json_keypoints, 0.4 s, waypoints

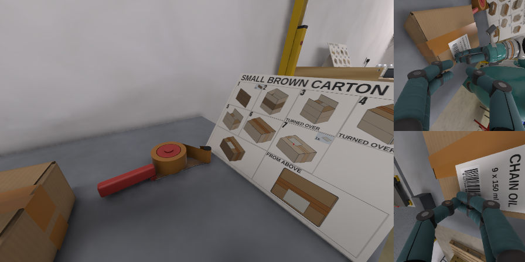R 205 402 915, -15 55 -82, 19 -80 -57, 0, tips 0 -6 145, 12 3 146, -12 2 146. L 196 504 1017, 23 -70 -68, -9 -71 70, 22, tips 0 20 145, 12 -19 147, -12 -19 147. Base. Head 0 26. Camera 200 0 1073, 90 0 -44, 0 -100 0
{"right": {"points": [222.9, 336.1, 1013.7, 203.5, 410.2, 920.8, 207.2, 394.2, 909.4], "thumb": [0.0, -6.0, 144.5], "index": [11.5, 3.1, 145.5], "middle": [-11.5, 2.5, 146.2]}, "left": {"points": [168.9, 588.0, 1098.3, 194.6, 489.5, 1031.3, 198.3, 519.2, 1002.2], "thumb": [0.0, 20.2, 145.4], "index": [11.5, -18.8, 146.7], "middle": [-11.5, -18.6, 146.8]}, "base": [0.0, 0.0, 0.000], "head": [-0.002, 0.452]}

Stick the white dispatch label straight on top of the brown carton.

{"right": {"points": [240.9, 334.0, 1011.7, 221.5, 408.2, 918.8, 225.2, 392.2, 907.4], "thumb": [0.0, -3.8, 144.4], "index": [11.5, 2.3, 145.9], "middle": [-11.5, 3.0, 145.6]}, "left": {"points": [169.7, 587.5, 1098.7, 195.3, 489.1, 1031.8, 199.2, 518.8, 1002.6], "index": [11.5, -18.7, 146.7], "middle": [-11.5, -19.1, 146.7]}, "base": [-0.4, 0.4, 0.000], "head": [0.006, 0.450]}
